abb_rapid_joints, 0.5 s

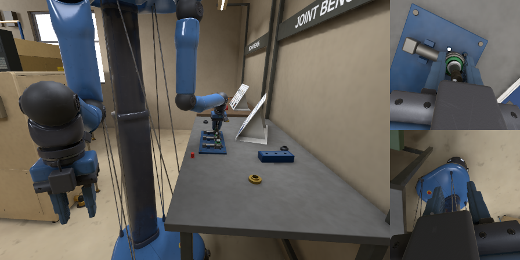R joints 20 -7 118 0 -111 0, 364 -318 148, 0 0 -100, -34 -94 0, 38. L joints 99 -11 103 -17 -78 51, -38 541 58, -32 19 -93, 51 86 0, 29. Torso joints 842. Base. Camera 747 -333 424, -72 62 -31, 66 76 0
T_ROB_R: MoveAbsJ [19.7,-7.0,118.1,-0.1,-111.1,0.4], vmax, fine, tool0;
T_ROB_R: g_MoveTo 37.9;
T_ROB_L: MoveAbsJ [99.2,-10.9,102.7,-17.1,-77.8,51.5], vmax, fine, tool0;
T_ROB_L: g_MoveTo 29.2;
Set_torso [841.8];
Set_base [0.0,0.0,0.0];

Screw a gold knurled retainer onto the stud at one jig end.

T_ROB_L: MoveAbsJ [99.2,-11.0,103.6,-17.1,-78.6,51.3], vmax, fine, tool0;
T_ROB_L: g_MoveTo 42.2;
Set_base [0.0,0.1,0.0];
